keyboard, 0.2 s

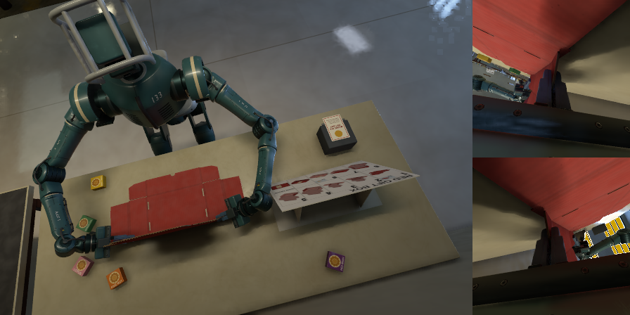R -506 918 35, 80 59 14, -4 -18 98, 3. L -153 919 111, -79 59 -19, 36 18 -92, 2. Base. Camera 962, -9 93 37, 100 10 0

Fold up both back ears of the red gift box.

R> s1 k14 q12 l2 x3 L> k14 e12 l4 x2
